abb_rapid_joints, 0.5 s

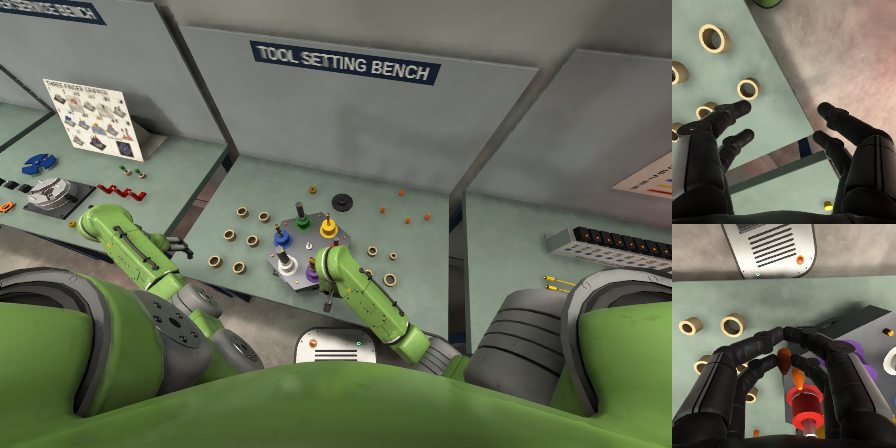R joints -46 -30 38 99 127 137 98, 279 0 118, 1 -1 -100, 25 97 -1, 0, tips 18 -5 143, 18 5 142, -18 13 146, -18 -14 146. L joints 50 -8 60 51 47 -129 -49, 360 535 161, 0 0 -100, -71 71 0, 71, tips 18 43 146, 18 -43 147, -18 -43 147, -18 43 147. Torso joints 834. Base. Head 0 60. Camera 98 1 864, 50 0 -87, 0 -100 0
T_ROB_R: MoveAbsJ [-45.6,-29.6,38.1,98.8,127.2,137.0,98.1], vmax, fine, tool0;
T_ROB_R: g_MoveTo 0.0;
T_ROB_R: Set_thumb [18.0,-4.9,143.1];
T_ROB_R: Set_index [18.4,5.1,142.4];
T_ROB_R: Set_middle [-18.4,13.3,146.3];
T_ROB_R: Set_ring [-18.4,-14.0,145.9];
T_ROB_L: MoveAbsJ [50.4,-7.8,60.0,50.9,46.8,-129.5,-48.8], vmax, fine, tool0;
T_ROB_L: g_MoveTo 70.8;
T_ROB_L: Set_thumb [18.5,43.3,146.2];
T_ROB_L: Set_index [18.4,-43.5,146.9];
T_ROB_L: Set_middle [-18.4,-43.3,146.6];
T_ROB_L: Set_ring [-18.4,43.2,146.7];
Set_torso [833.7];
Set_base [0.0,0.0,0.0];
Set_head [-0.1,60.0];

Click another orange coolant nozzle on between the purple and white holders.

T_ROB_R: MoveAbsJ [-57.1,-10.4,35.2,84.1,125.9,139.9,107.7], vmax, fine, tool0;
T_ROB_R: Set_thumb [18.1,10.9,133.5];
T_ROB_R: Set_index [18.4,-18.0,128.0];
T_ROB_R: Set_middle [-18.4,-20.8,126.0];
T_ROB_R: Set_ring [-18.4,19.4,126.4];
T_ROB_L: MoveAbsJ [50.4,-8.0,60.1,51.0,46.9,-129.5,-48.8], vmax, fine, tool0;
T_ROB_L: g_MoveTo 70.9;
T_ROB_L: Set_index [18.4,-43.4,147.0];
T_ROB_L: Set_middle [-18.4,-43.6,146.6];
T_ROB_L: Set_ring [-18.4,42.9,146.9];
Set_base [0.1,0.2,0.0];
